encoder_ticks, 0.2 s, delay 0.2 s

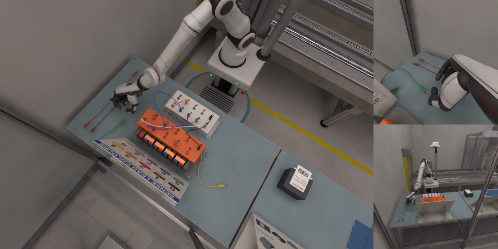R joints 26 30 107 83 -16 -15, 703 -331 62, 52 9 -85, 17 -98 0, 12, tips 24 43 155, 24 91 157, 9 61 105, -14 58 93, -30 56 85. Torso joints 525. Base. Camera 943 160 1113, -32 -14 -94, -53 85 5
2342,2394,3265,2987,1861,1880,12,24,43,155,24,91,157,9,61,105,-14,58,93,-30,56,85,525,0,0,2048

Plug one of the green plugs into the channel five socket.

2339,2402,3263,2972,1857,1899,12,24,42,155,24,91,157,9,61,106,-14,58,93,-30,55,85,525,0,0,2048
